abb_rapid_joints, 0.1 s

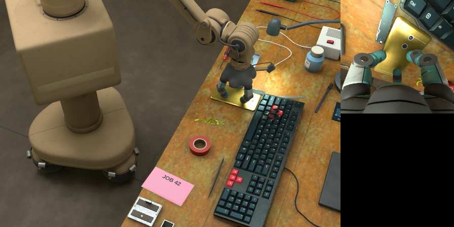R joints 51 64 130 0 90 84, 463 -528 32, 0 0 -100, -71 -71 0, 48, tips 0 -37 121, 29 16 121, -30 17 121. Torso joints 59. Camera -65 -1401 1080, 21 62 -75, 94 -35 -2
MoveAbsJ [50.7,63.7,130.2,0.1,90.0,84.2], vmax, fine, tool0;
g_MoveTo 48.3;
Set_thumb [0.0,-36.5,121.2];
Set_index [28.5,16.5,121.0];
Set_middle [-29.6,17.1,121.4];
Set_torso [59.3];

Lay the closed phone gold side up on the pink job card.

MoveAbsJ [50.7,63.6,130.0,0.1,90.0,84.3], vmax, fine, tool0;
g_MoveTo 41.6;
Set_thumb [0.0,-30.5,120.3];
Set_index [26.9,15.1,119.9];
Set_middle [-26.6,15.1,120.4];
